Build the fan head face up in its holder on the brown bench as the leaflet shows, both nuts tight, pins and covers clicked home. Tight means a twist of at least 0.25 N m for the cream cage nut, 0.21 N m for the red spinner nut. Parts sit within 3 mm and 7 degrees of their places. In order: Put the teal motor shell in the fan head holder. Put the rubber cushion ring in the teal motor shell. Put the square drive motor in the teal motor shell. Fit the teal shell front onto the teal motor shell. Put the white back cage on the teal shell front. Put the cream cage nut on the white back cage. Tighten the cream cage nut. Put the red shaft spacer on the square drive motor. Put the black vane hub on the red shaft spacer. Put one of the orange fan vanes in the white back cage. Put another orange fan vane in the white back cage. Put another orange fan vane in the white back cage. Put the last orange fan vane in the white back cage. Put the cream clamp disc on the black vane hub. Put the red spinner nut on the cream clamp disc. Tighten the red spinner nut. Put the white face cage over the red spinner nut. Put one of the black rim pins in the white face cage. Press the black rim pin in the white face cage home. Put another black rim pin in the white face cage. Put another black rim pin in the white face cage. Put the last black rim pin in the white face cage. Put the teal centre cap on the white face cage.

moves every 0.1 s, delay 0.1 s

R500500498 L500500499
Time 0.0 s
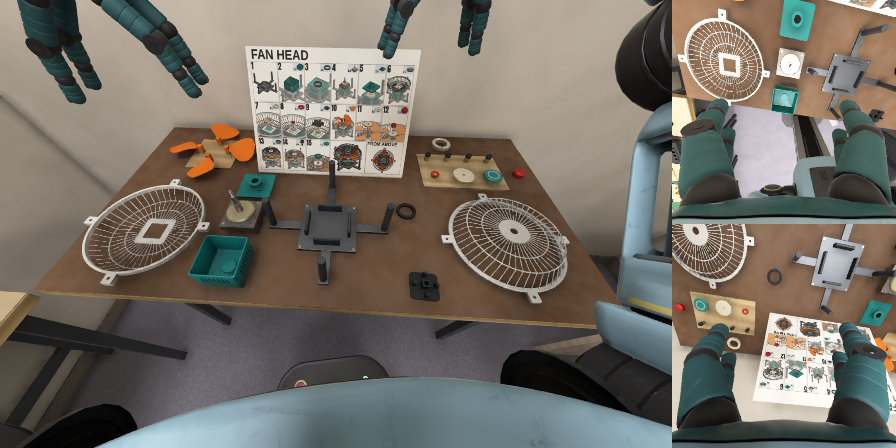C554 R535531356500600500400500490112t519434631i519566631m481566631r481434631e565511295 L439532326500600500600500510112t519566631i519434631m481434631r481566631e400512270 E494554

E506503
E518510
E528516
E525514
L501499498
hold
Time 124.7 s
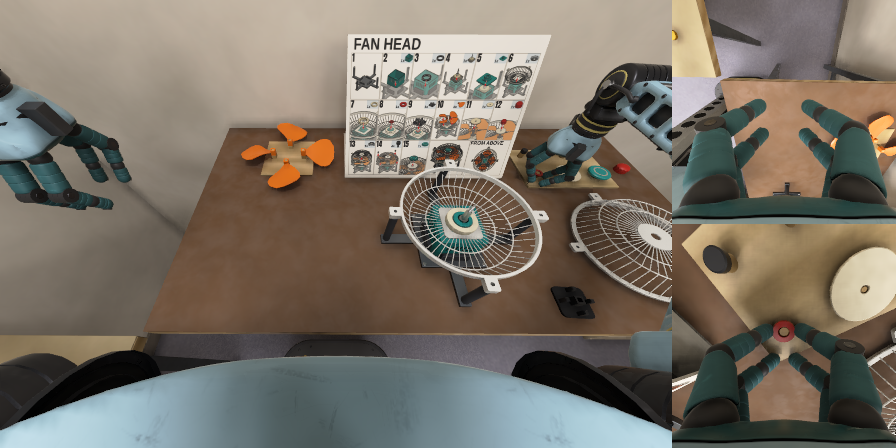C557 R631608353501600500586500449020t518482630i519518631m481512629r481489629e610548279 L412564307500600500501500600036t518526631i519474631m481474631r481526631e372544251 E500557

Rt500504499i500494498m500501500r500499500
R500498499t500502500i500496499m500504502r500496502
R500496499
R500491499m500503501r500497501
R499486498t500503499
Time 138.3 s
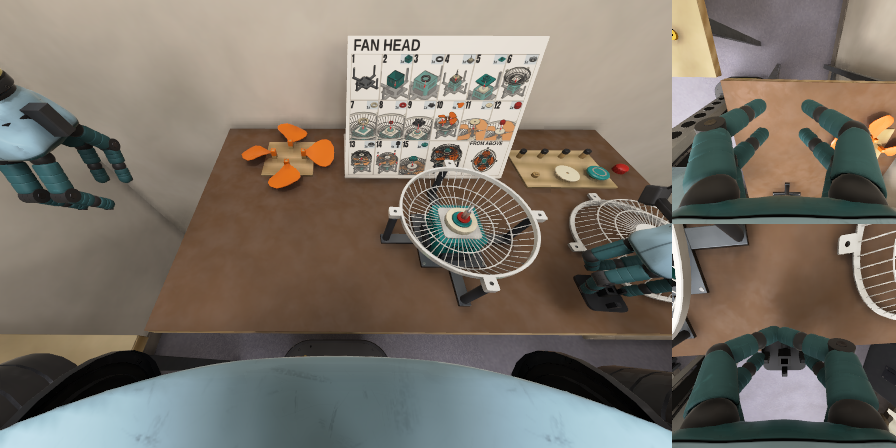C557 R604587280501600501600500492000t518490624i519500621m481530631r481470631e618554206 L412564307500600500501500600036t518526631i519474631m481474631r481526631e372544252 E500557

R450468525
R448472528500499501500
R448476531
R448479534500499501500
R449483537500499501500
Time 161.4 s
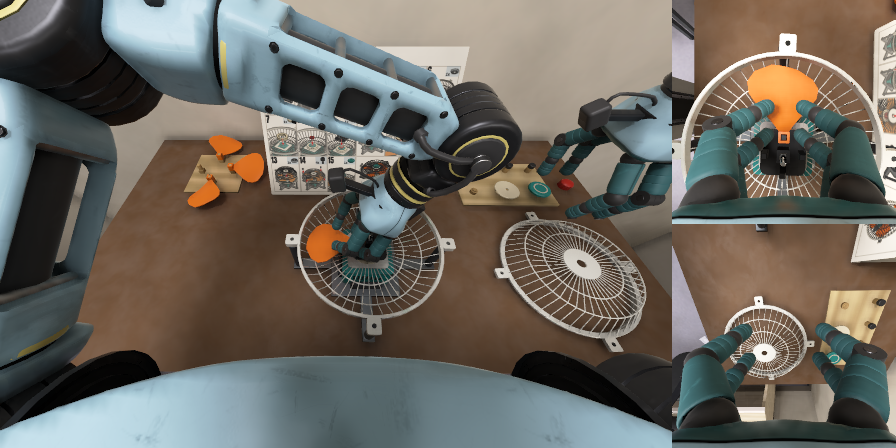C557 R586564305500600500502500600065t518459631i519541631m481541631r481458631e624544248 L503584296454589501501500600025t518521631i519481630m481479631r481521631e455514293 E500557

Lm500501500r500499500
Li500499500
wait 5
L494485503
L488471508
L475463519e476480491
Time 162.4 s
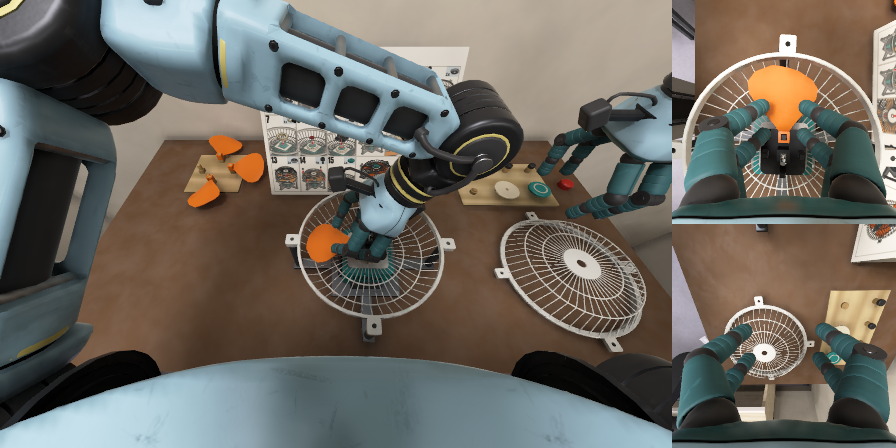C557 R586564305500600500502500600065t518459631i519541631m481541631r481458631e624544248 L503583296454589501501500600030t518523631i519477631m481477631r481523631e454514293 E500557

L463466529e469479489
L454475537e463484492
L450483540500500500500
L448491542
L447497543501500500500i500502499m500502499r500498499
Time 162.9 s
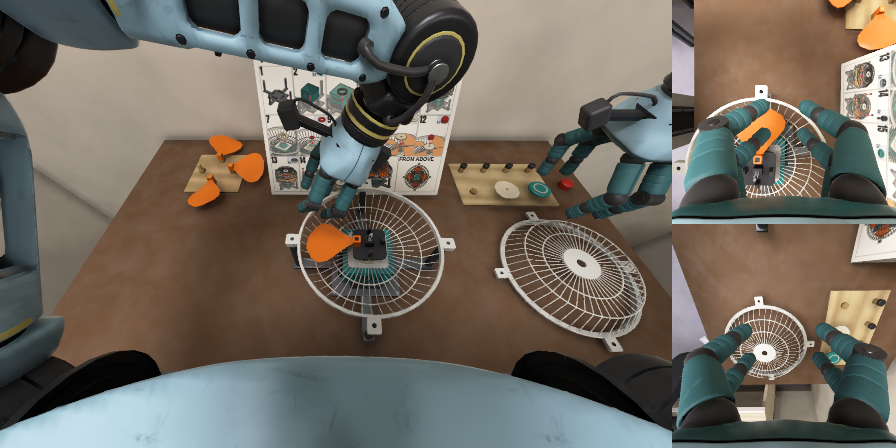C557 R586564305500600500502500600065t518459631i519541631m481541631r481458631e624544248 L489570308454589500501500600030t518523631i519477631m481477631r481523631e440507290 E500557

L447501543501500499500t500499500i500501500m500501500r500499500
L447504543
L447507543
L448509543i500501500m500501500r500498500
L448512543500500500500i500500501r500499500
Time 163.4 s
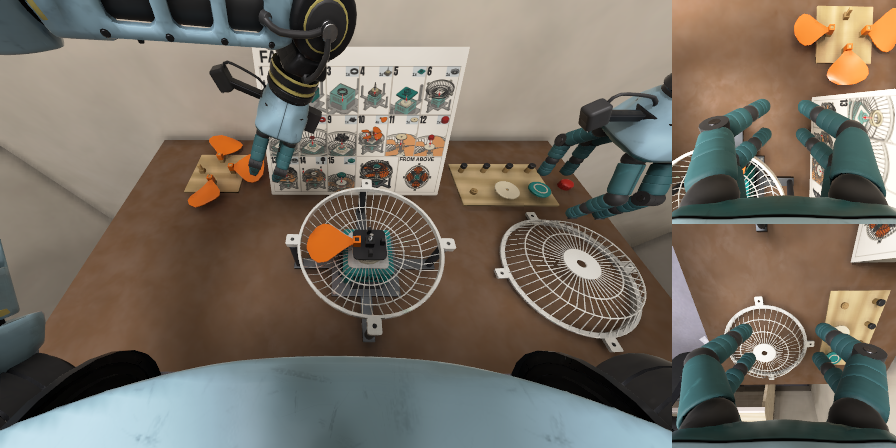C557 R586564305500600500502500600065t518459631i519541631m481541631r481458631e624544248 L467570327456590500501500600028t518522631i519478631m481478631r481522631e424511291 E500557

L448514543i500499500r500500499
L448516542i500499500r500501500
L448519542501501500500e485515503
L449522541
L451525540502501499500
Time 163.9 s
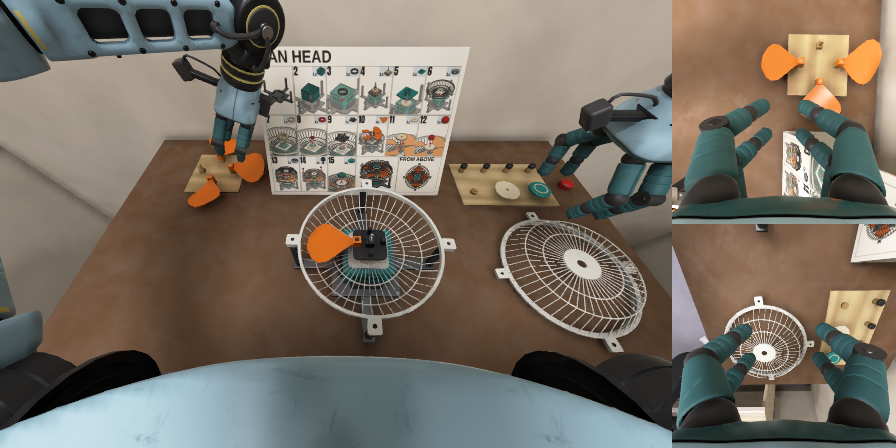C557 R586564305500600500502500600065t518459631i519541631m481541631r481458631e624544248 L446576346457590499501501600028t518522631i519477631m481478631r481522631e415517293 E500557

L454532537i500501500
L459538533
L469540524
L480536515
L490524507
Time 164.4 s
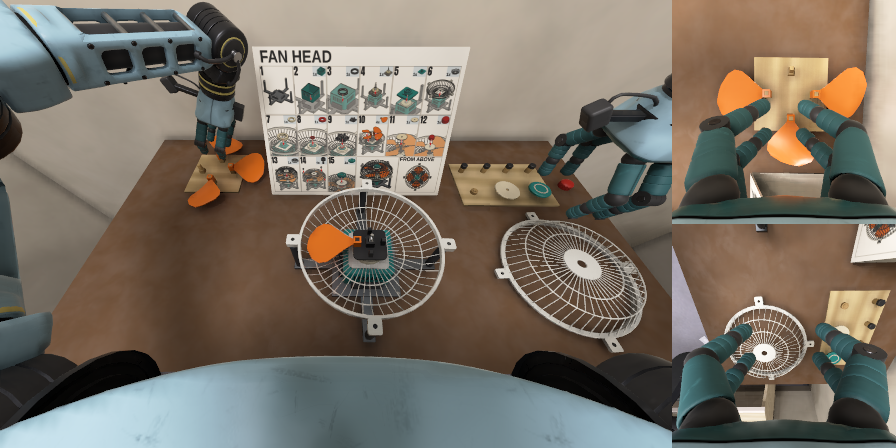C557 R586564305500600500502500600065t518459631i519541631m481541631r481458631e624544248 L429588360458591500501501600028t518522631i519478631m481478631r481522631e413526296 E500557

L496513502
L499504500
L500501499500500500500
hold
hold
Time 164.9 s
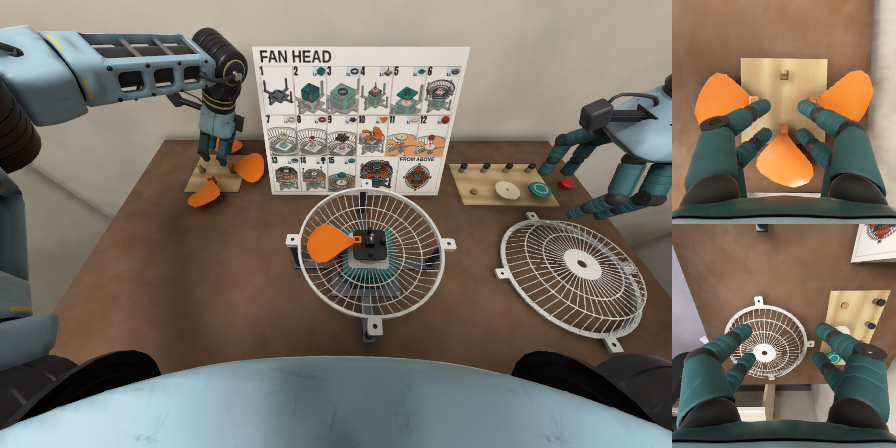C557 R586564304500600500502500600065t518459631i519541631m481541631r481458631e624544248 L426596363458591501501500600028t518522631i519478631m481478631r481522631e412529297 E500557

hold
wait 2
L499507499
L500514499e498512503
L500519499
L500519499t500495500i500506500m500506500r500494500
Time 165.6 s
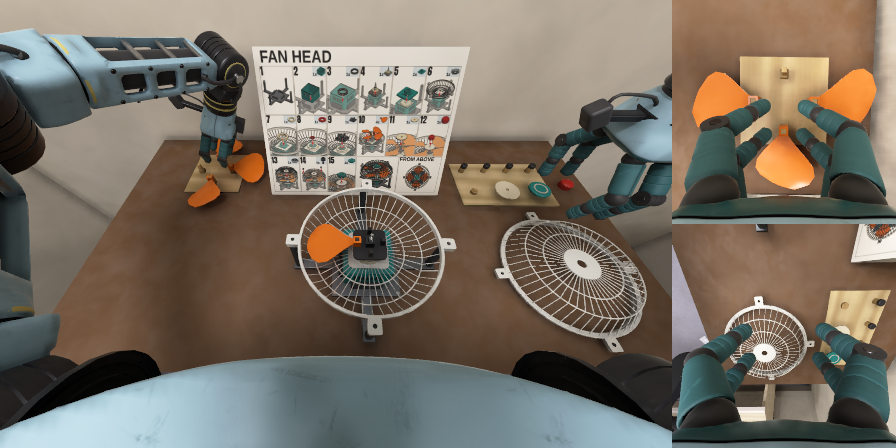C557 R586564305500600500502500600065t518459631i519541631m481541631r481458631e624544248 L426598363457591500501500600028t518522631i519478631m481478631r481522631e412531298 E500557

L499514499t500489500i500512500m500512500r500488500
Lt500491500i500508500m500508500r500491500
L500503499501501500500t500492497i500514495m500514495r500486495
L500501499t500482491i500529484m500529484r500471484
Lt501474484i500539471m500540470r500461471
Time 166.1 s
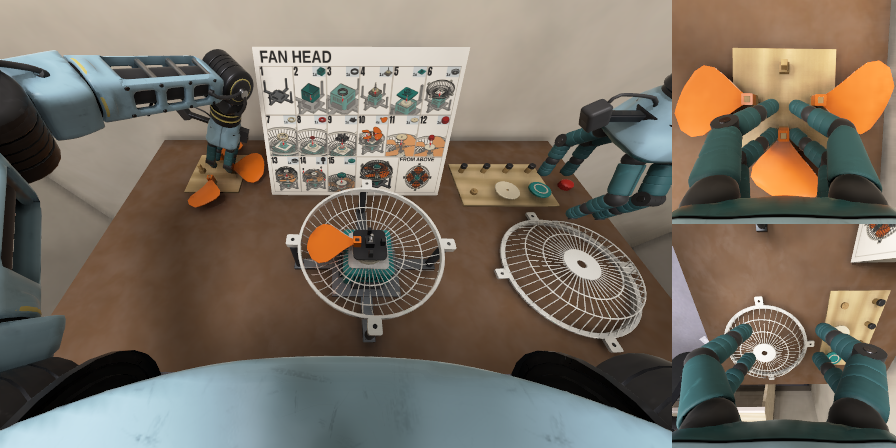C557 R586565304500600500502500600065t518459631i519541631m481541631r481458631e624544248 L426603363458591501501500600007t518512630i519488631m481487631r481513631e412534298 E500557

L500499499t500482489i500527480m500536475r500465476
L500498499t500479487i500529476m500539470r500462471
L500495499t500477485i500532472m500542466r500459466
L500487499i500532471m500542464
L500476496t500477484r500459465
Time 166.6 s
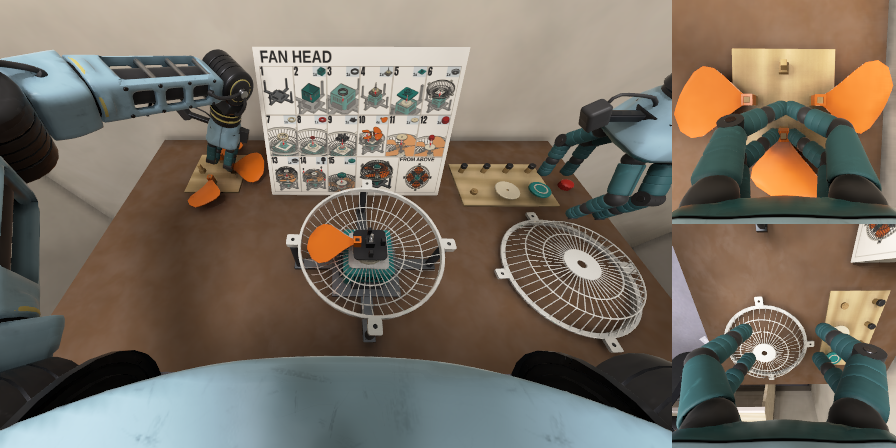C557 R586565305500600500502500600065t518459631i519541631m481541631r481458631e624544248 L426603363457590501502500600000t518507627i519497627m481489630r481511630e412534298 E500557

L502466485i500532471
L505458472
L511455460m500542465
L517454453499499499500
L525457451
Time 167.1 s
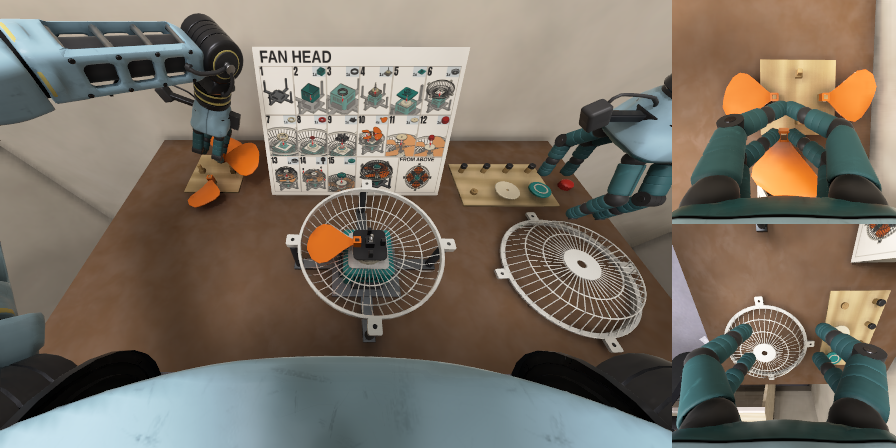C557 R586565304500600500502500600065t518459631i519541631m481541631r481458631e624544248 L429587354458591502502499600000t518507627i519497627m481489630r481511630e407527293 E500557

L532459452t501477485
L540462454
L546465457e515478495
L552468462e526473497
L556471468499499499500e536470498
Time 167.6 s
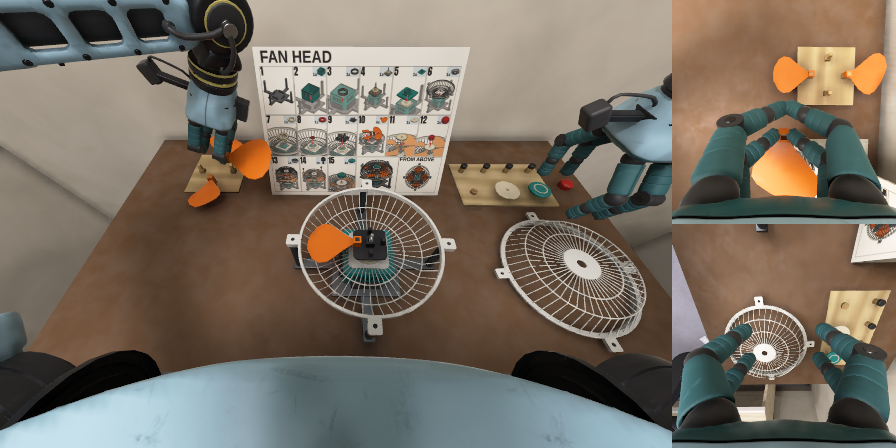C557 R586564305500600500502500600065t518459631i519541631m481541631r481458631e624544248 L444571335458591502502499600000t519507627i519497627m481489630r481511630e405517287 E500557

L560476481e546476505
L561481495e552486511
L551490515
L536498528
L518502526
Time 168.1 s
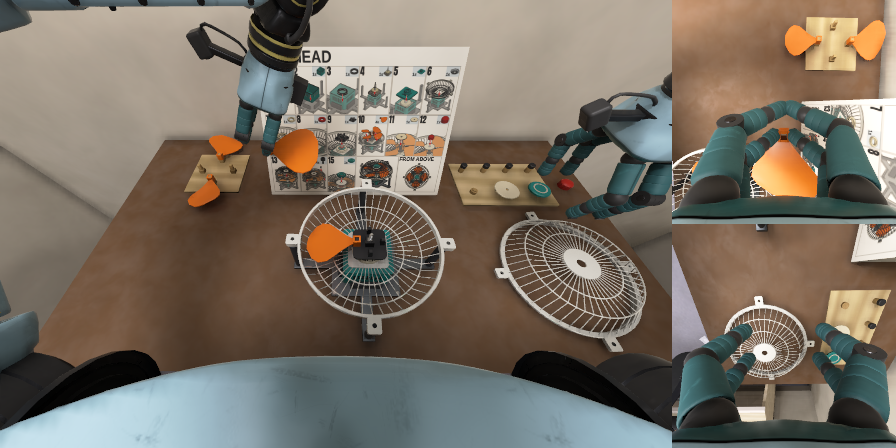C557 R586564305500600500502500600065t518459631i519541631m481541631r481458631e624544248 L467562332458591501501500600000t519507627i519497627m481489630r481511630e423509289 E500557

hold
hold
L499500499
L500500499
hold
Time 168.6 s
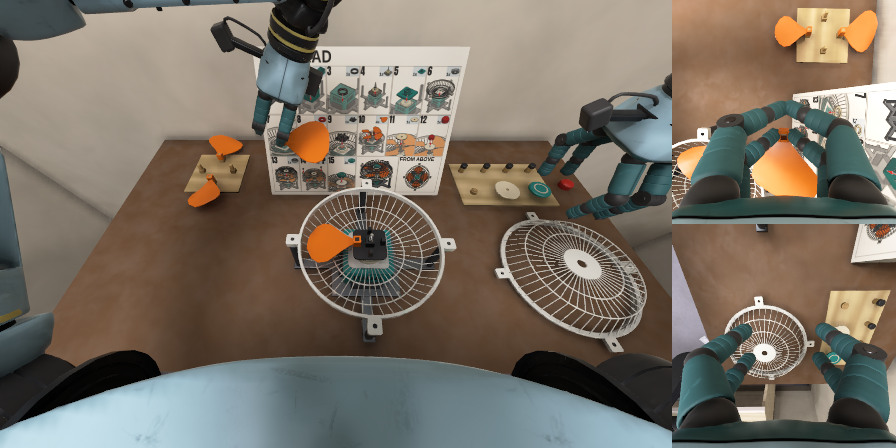C557 R586564305500600500502500600065t518459631i519541631m481541631r481458631e624544248 L471563337459591501501500600000t519507627i519497627m481489630r481511630e430511292 E500557

hold
hold
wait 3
B499499500
B497498500
B496498500
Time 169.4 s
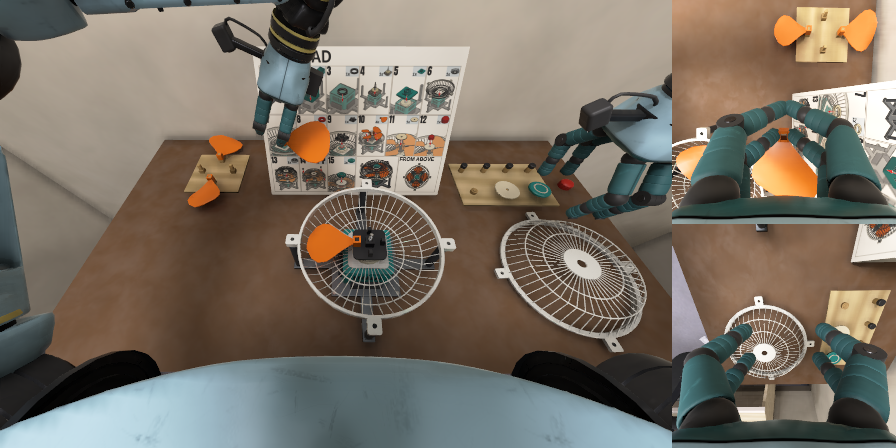C557 R586564305500600500502500600065t518459631i519541631m481541631r481458631e624544248 L471563337459591501501500600000t519507627i519497627m481489630r481511630e431511292 E500557

B495497500
B494496500
B492495500
B491495500
B491495500
